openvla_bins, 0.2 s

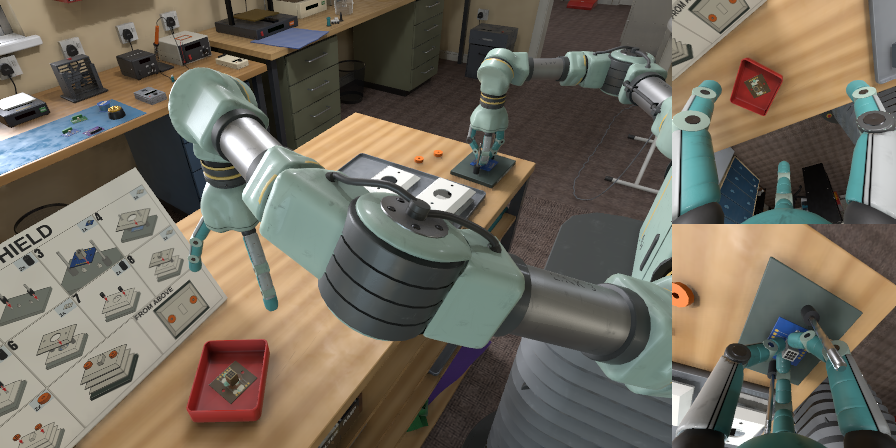R 395 -180 1183, 5 78 63, 73 39 -55, 9, tips 0 -7 145, 14 6 146, -14 7 146. L -123 57 635, 5 78 62, 54 -54 64, 142, tips 0 82 147, 71 -41 147, -71 -41 147. Base. Camera 655, -5 -78 -62

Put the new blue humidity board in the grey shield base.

128 120 122 128 128 128 28 128 127 128 131 129 128 126 129 128 128 128 128 128 128 128 255 128 128 128 128 128 128 128 128 128 128 128 128
